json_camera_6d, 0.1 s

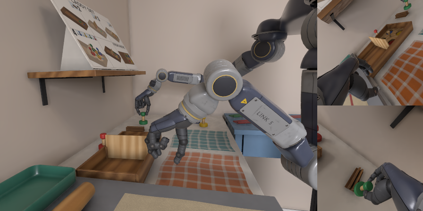R -90 42 1027, 3 98 17, -98 -1 22, 13, tips 15 25 124, 16 62 125, 6 44 68, -10 40 60, -21 40 54. L 21 129 474, -6 97 23, 86 16 -48, 41, tips 15 -19 124, 23 -75 125, 6 -75 125, -10 -40 66, -22 -39 60. Base. Camera 1114, -3 -98 -17
{"right": {"position": [-0.090, 0.042, 1.027], "rotation": [-0.215, 0.172, -0.961, -0.976, -0.011, 0.217], "gripper": 0.013, "thumb": [0.015, 0.025, 0.124], "index": [0.016, 0.062, 0.125], "middle": [0.006, 0.044, 0.068], "ring": [-0.010, 0.040, 0.060], "little": [-0.021, 0.040, 0.054]}, "left": {"position": [0.021, 0.129, 0.474], "rotation": [0.503, -0.167, 0.848, 0.862, 0.162, -0.480], "gripper": 0.041, "thumb": [0.015, -0.019, 0.124], "index": [0.023, -0.075, 0.125], "middle": [0.006, -0.075, 0.125], "ring": [-0.010, -0.040, 0.066], "little": [-0.022, -0.039, 0.060]}, "base": [0.000, 0.000, 0.000]}

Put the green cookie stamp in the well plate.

{"right": {"position": [-0.099, 0.033, 0.975], "rotation": [-0.215, 0.172, -0.961, -0.976, -0.008, 0.216], "gripper": 0.000, "thumb": [0.016, 0.037, 0.121], "index": [0.017, 0.051, 0.122], "middle": [0.006, 0.044, 0.066], "ring": [-0.010, 0.041, 0.058], "little": [-0.021, 0.041, 0.052]}, "left": {"position": [0.021, 0.129, 0.473], "rotation": [0.503, -0.168, 0.848, 0.862, 0.162, -0.480], "gripper": 0.041, "thumb": [0.015, -0.018, 0.124], "index": [0.023, -0.075, 0.125], "middle": [0.006, -0.075, 0.125], "ring": [-0.010, -0.040, 0.065], "little": [-0.021, -0.039, 0.060]}, "base": [0.000, 0.000, 0.000]}
